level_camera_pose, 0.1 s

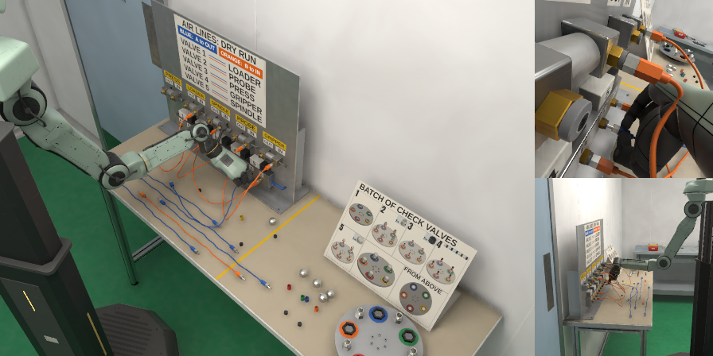R -86 1402 1422, 26 94 19, 71 -6 -70, 0, tips 21 42 129, 24 67 132, 8 55 75, -13 52 67. Base. Camera 1464, 0 70 71, 100 0 0
R479850605526594519571494430000t500500500i500500500m500500500r500500500 B500500500

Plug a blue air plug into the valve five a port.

R479850606526595519571494430000t504518491i504482488m500500499
